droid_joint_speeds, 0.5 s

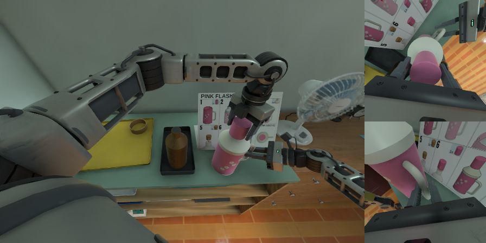R joints 55 35 -76 64 -45 52 -92, 519 -76 100, 7 88 -48, 100 -7 0, 22. L joints 92 12 -89 80 -88 92 -144, 470 1 254, 0 0 -100, -54 -84 0, 72. Torso joints 488. Base. Head 28 43. Camera 113 39 567, 65 34 -68, 47 -88 0

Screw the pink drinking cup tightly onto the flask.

[0.00, 0.07, 0.02, 0.04, 0.01, 0.04, 0.00, 0.68, 0.05, 0.00, 0.03, -0.01, 0.04, 0.05, 0.00, 0.28, 0.000, 0.000, 0.000, 0.000, 0.00, 0.00]
